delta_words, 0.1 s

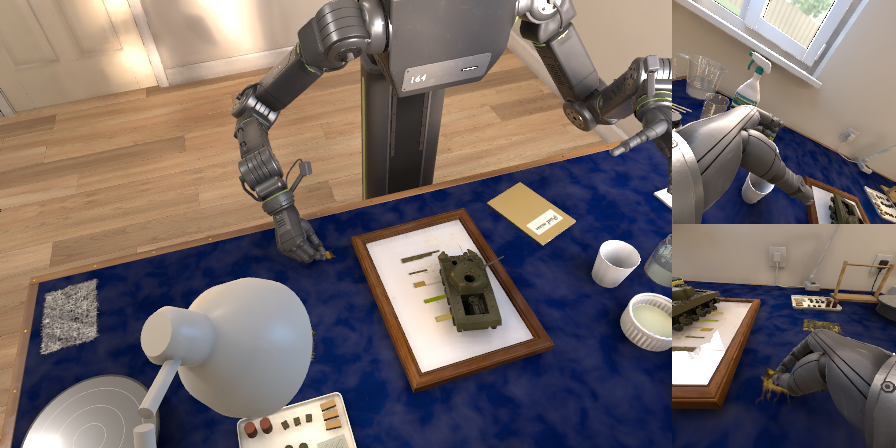R -67 754 594, 60 80 -6, -7 -3 -100, 0, tips 13 34 104, 14 45 105, 5 37 59, -8 34 52, -17 33 47. L 475 556 598, -73 32 -60, -64 -1 77, 81, tips 13 10 103, 18 -89 104, 3 -89 105, -11 -90 102, -24 -88 86. Camera 780, -4 75 66, 100 5 0

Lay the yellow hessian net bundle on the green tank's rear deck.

R right 8 up 35 near 5 tipaway 0t502516494i503485494m500500498r500500499l500500498 L right 0 tipaway 0
